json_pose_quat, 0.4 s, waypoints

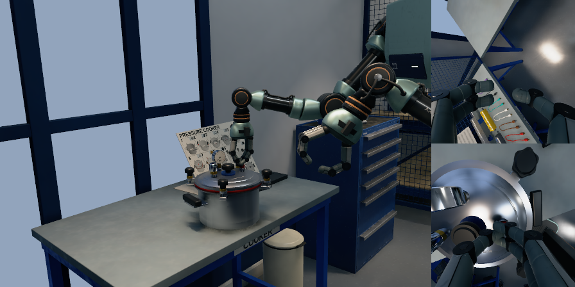R 599 -211 206, 1 0 -100, -88 -48 -1, 0, tips 0 -6 143, 12 -7 142, -12 -8 142. L 439 283 316, 58 0 -81, -81 0 -58, 25, tips 0 22 130, 12 -20 131, -12 -20 130. Base. Camera 598 1138 556, 7 -98 -20, -100 -6 -4
{"right": {"position": [0.599, -0.211, 0.206], "rotation": [0.005, -0.859, 0.511, -0.006], "gripper": 0.000, "thumb": [0.000, -0.006, 0.143], "index": [0.012, -0.007, 0.142], "middle": [-0.012, -0.008, 0.142]}, "left": {"position": [0.439, 0.283, 0.316], "rotation": [0.214, -0.673, 0.674, -0.217], "gripper": 0.025, "thumb": [0.000, 0.022, 0.130], "index": [0.012, -0.020, 0.131], "middle": [-0.012, -0.020, 0.130]}, "base": [0.000, 0.000, 0.000]}

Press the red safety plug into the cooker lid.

{"right": {"position": [0.594, -0.215, 0.203], "rotation": [-0.001, -0.859, 0.512, -0.001], "thumb": [0.000, 0.014, 0.133], "index": [0.012, -0.016, 0.137], "middle": [-0.012, -0.017, 0.137]}, "left": {"position": [0.438, 0.282, 0.317], "rotation": [0.215, -0.673, 0.674, -0.216], "index": [0.012, -0.021, 0.130]}}
